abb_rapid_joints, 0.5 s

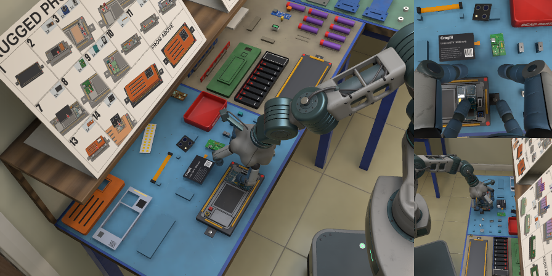R joints 97 -118 20 103 24 38 166, 500 -105 51, 37 -19 -91, -90 -33 -30, 73, tips 0 -46 157, 45 0 157, 0 46 158, -45 0 157. Torso joints 484. Base. Camera 435 551 1061, 12 -58 -81, -99 -10 -8
MoveAbsJ [97.0,-118.5,19.7,102.7,23.7,38.1,166.2], vmax, fine, tool0;
g_MoveTo 72.8;
Set_thumb [0.0,-45.5,157.5];
Set_index [45.3,0.0,157.4];
Set_middle [0.0,46.2,157.8];
Set_ring [-45.0,0.0,157.4];
Set_torso [483.6];
Set_base [0.0,0.0,0.0];

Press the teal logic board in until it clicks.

MoveAbsJ [97.2,-118.7,19.9,103.2,23.7,37.4,166.5], vmax, fine, tool0;
g_MoveTo 72.5;
Set_thumb [0.0,-45.6,157.5];
Set_index [45.0,0.0,157.3];
Set_middle [0.0,45.8,157.7];
Set_ring [-45.9,0.0,157.5];
